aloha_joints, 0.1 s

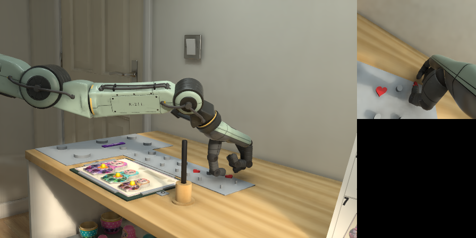R joints 64 68 27 23 -58 -36, 534 -721 809, 7 -5 -100, 83 -55 9, 12, tips 22 34 128, 23 79 131, 8 52 89, -13 48 80. Torso joints 444. Camera -414 -1090 1140, 86 48 -18, 49 -87 3
[1.111, 1.181, 0.463, 0.398, -1.017, -0.623, 0.10, 0.022, 0.034, 0.128, 0.023, 0.079, 0.131, 0.008, 0.052, 0.089, -0.013, 0.048, 0.080, 0.444]

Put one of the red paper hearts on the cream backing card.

[1.112, 1.175, 0.468, 0.398, -1.016, -0.624, 0.11, 0.022, 0.035, 0.128, 0.023, 0.079, 0.131, 0.008, 0.053, 0.090, -0.014, 0.048, 0.080, 0.444]
